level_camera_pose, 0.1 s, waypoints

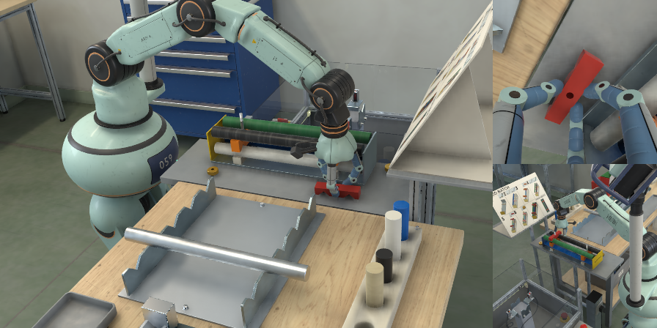R 133 764 1177, 3 100 8, 36 -9 93, 25, tips 0 -24 146, 15 11 145, -15 11 144. Base. Camera 1687, -5 50 86, 99 11 0
R533691544503600508536491593025t500500500i500500500m500500500 B500500500

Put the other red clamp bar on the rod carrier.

R533683545503600508535491593011t500510496i496493497m505494497
